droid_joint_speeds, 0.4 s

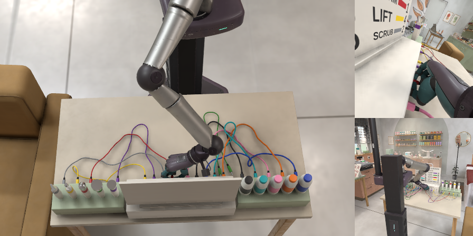R joints 39 109 52 71 41 -88 -14, 560 -201 831, 27 -29 -92, -23 -95 23, 0, tips 16 37 106, 19 56 108, 6 45 63, -10 42 56, -22 41 51. Torso joints 918. Base. Camera 1149 -285 2581, -44 8 -90, 22 98 -1

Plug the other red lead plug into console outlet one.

[-0.04, 0.01, 0.02, -0.08, 0.02, 0.03, -0.04, 1.00, 0.000, 0.000, 0.000, 0.002, -0.005, -0.003, 0.000, 0.000, 0.000, 0.000, 0.000, 0.000, -0.001, 0.003, 0.000, 0.000, 0.000, 0.000, 0.000]
